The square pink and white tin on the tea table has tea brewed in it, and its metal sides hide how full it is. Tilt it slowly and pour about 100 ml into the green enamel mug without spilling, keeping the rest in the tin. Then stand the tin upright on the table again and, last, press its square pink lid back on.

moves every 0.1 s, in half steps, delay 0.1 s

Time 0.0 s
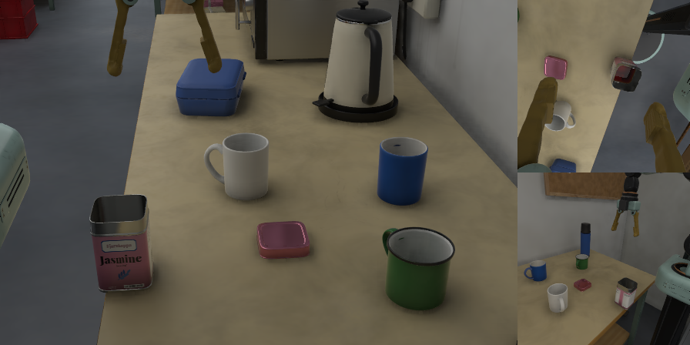C528 R471564443499600494400499492100e419505433

hold
R500504500
R500514500e500514500
R500530500e500532500
R500542500e500544500
R500552500e500544500
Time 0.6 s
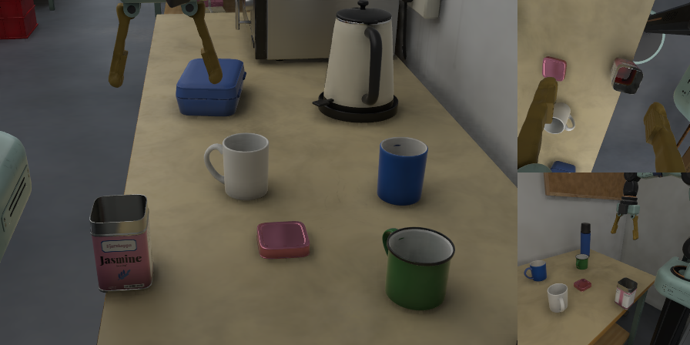C528 R471568443499600494400499492100e419508433

R500552500e500542500
R500546500e500542500
R500540500e500542500
R500540500e500542500
R500542500e500542500
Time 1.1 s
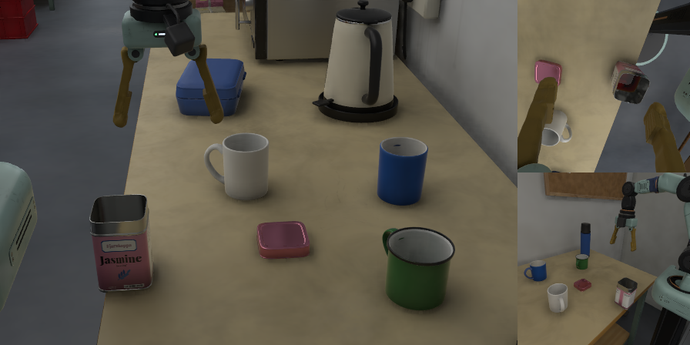C528 R471581443499600494400499492100e419519433

R500542500e500542500
R500542500e500542500
R500540500e500542500
R500538500e500542500
R500530500e500542500
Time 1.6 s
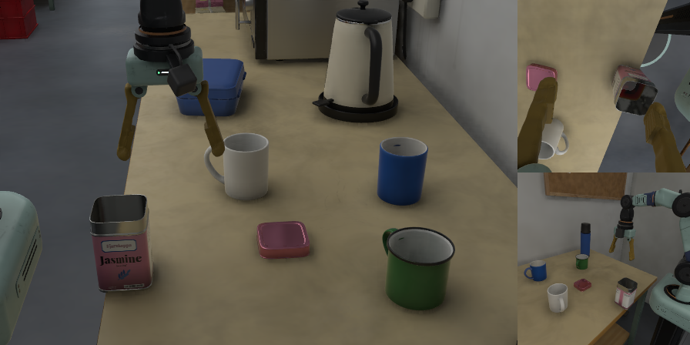C528 R471592443499600494400499492100e419530433

R500518500e500528500
hold
hold
hold
hold
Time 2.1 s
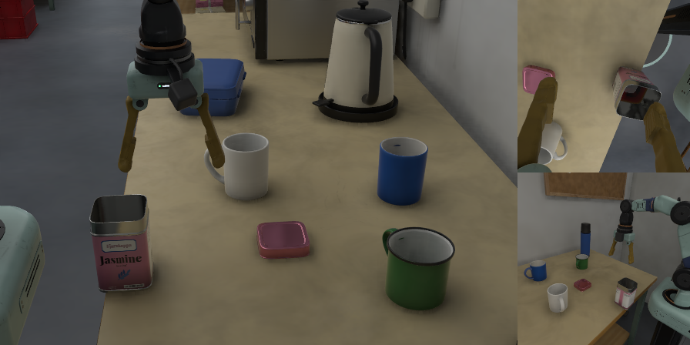C528 R471595443499600494400499492100e419536433

R490506511496500499500
R483512519490500498500
R478516523480500499500
R476516522472500499500
R476516522468500499500
R476516522466500498500
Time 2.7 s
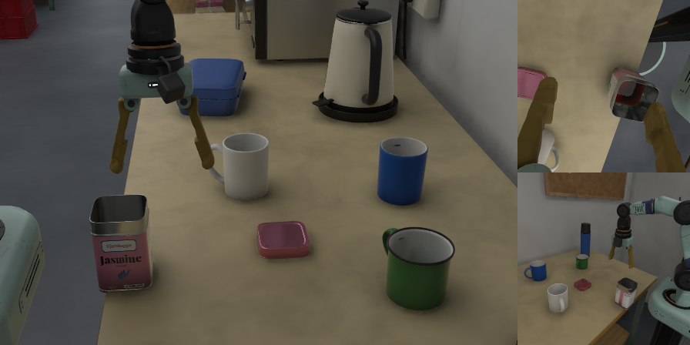C528 R467598447500598480400499493100e417536436

R476516522464500498500
R478516521466500496500
R478516521466500496500
R478516521466500498500
R478514523466500498500
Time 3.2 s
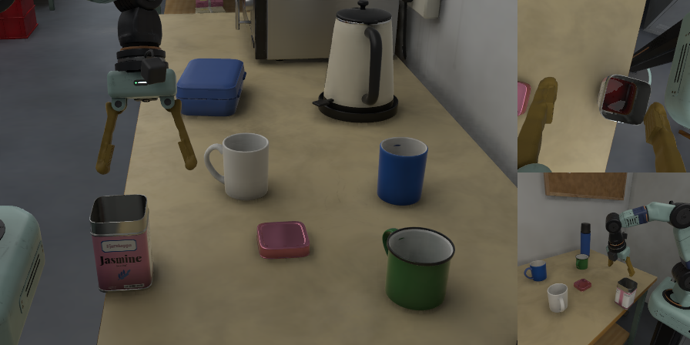C528 R461603453503586450400500493100e419538445

R476514522466500498500
R476514520466500498500
R476514520466502498500
R478514521468502497500
R480514521470500497500
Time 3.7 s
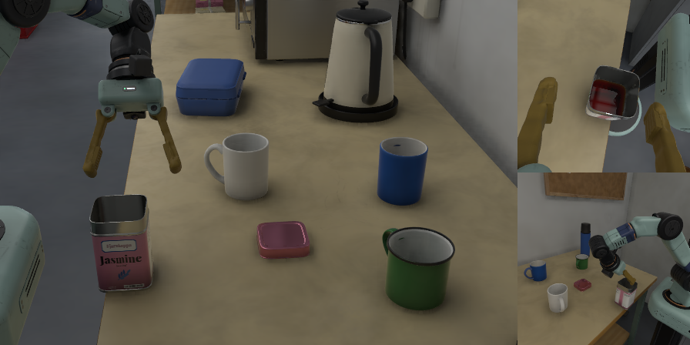C528 R455607459505566425400499493100e422546460

R480514523478500500500
R480512521486500500500
R488508512494500501500
R495504503
hold
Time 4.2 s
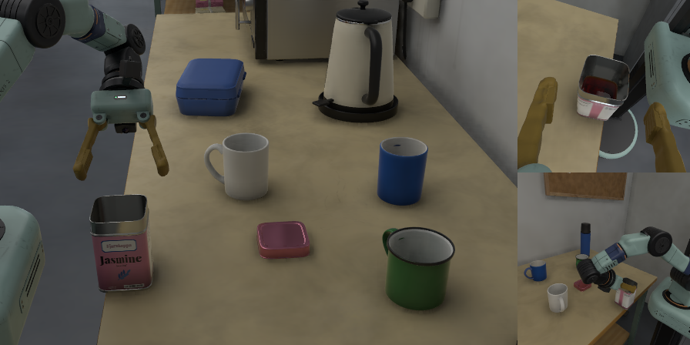C528 R450611464506550414400500493100e423555470

R500500500
hold
R500506490496500499500
R501516470492500499500
R505530448484500497500
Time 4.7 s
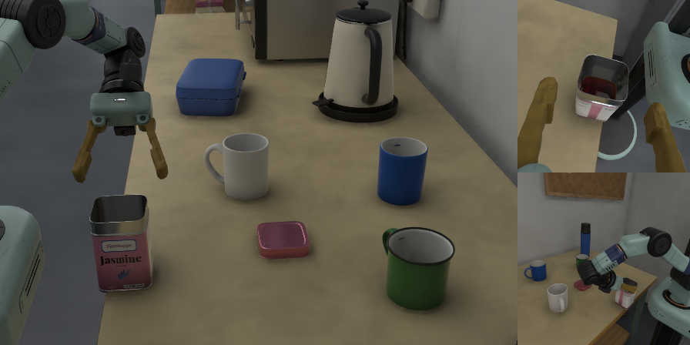C528 R450612462506549413400499493100e423556470

R505542430476500498500
R506552428472500497500
R506556440476500498500
R505550456484500499500
R503540472492500499500
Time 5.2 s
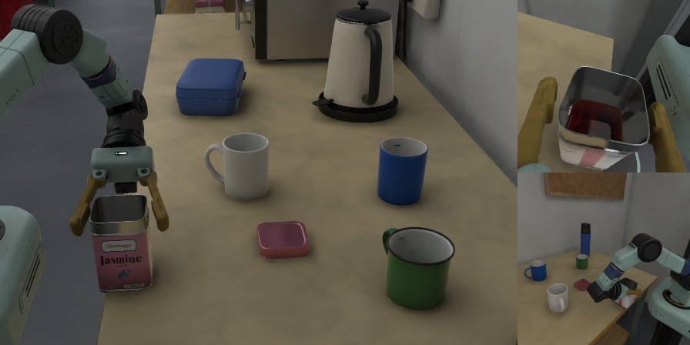C528 R451625445506530405400500493100e427561471

R500526486
hold
R500502498
hold
R500500500500500502466
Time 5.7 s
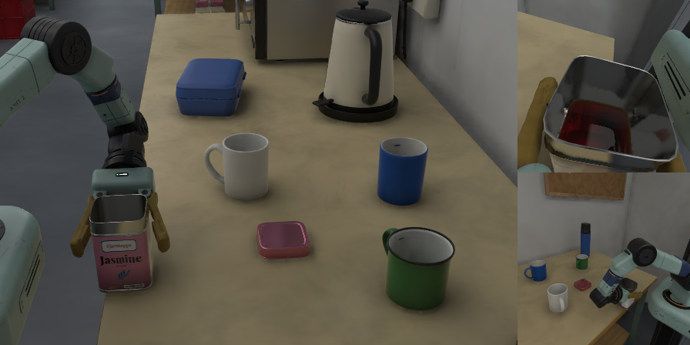C528 R451629442506528404400500493100e429565472

hold
R500500500500500500500
hold
hold
hold
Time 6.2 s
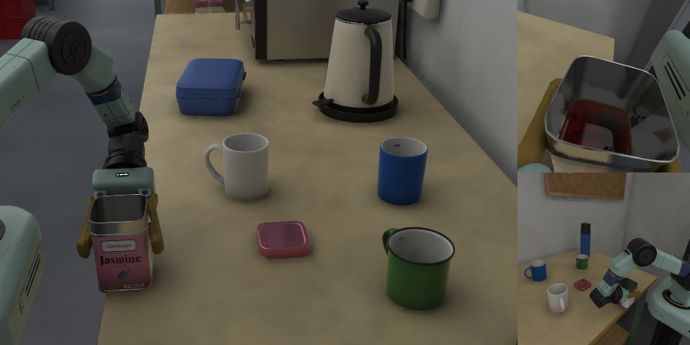C528 R451629442506528404400500493082e429565472

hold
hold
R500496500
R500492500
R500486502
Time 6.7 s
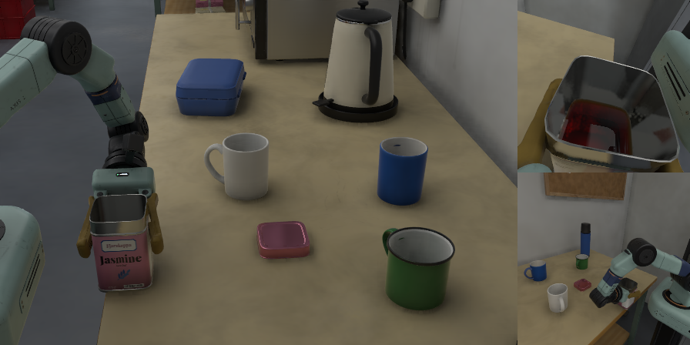C528 R451629442506528404400500493082e429565472

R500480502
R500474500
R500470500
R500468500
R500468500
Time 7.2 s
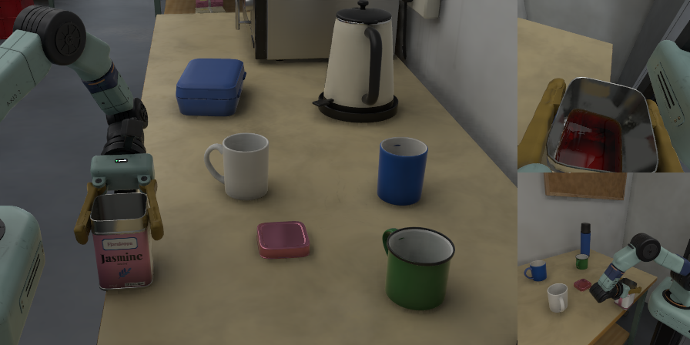C528 R451623443506528404400500494085e428561470

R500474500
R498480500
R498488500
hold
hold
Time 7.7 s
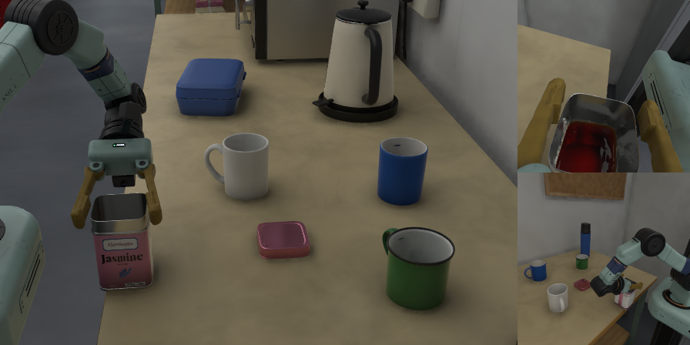C528 R451617443506528404400500493085e427557468

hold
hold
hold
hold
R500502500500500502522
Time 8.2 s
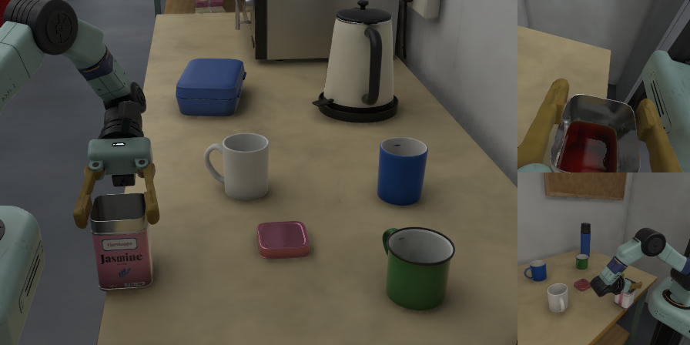C528 R451617443506528404400500494078e427557468

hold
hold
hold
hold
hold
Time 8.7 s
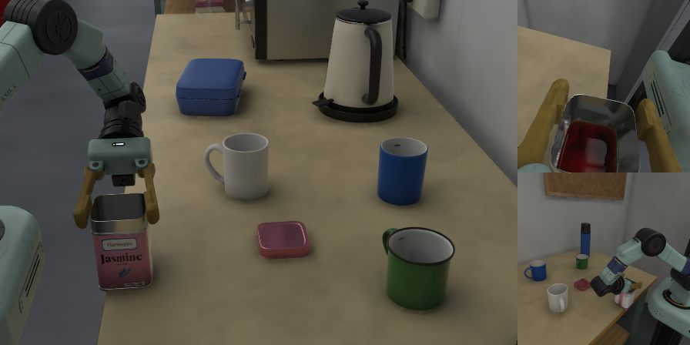C528 R451617443506528404400501493078e427557468

hold
hold
hold
hold
R500508502
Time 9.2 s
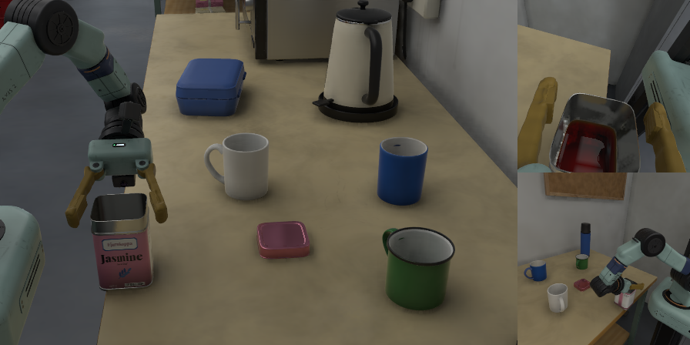C528 R451617443506528404400500493100e427557468

R501522504500498500500
R501536504500496500500
R501546504502496500500
R500544502
R500536502
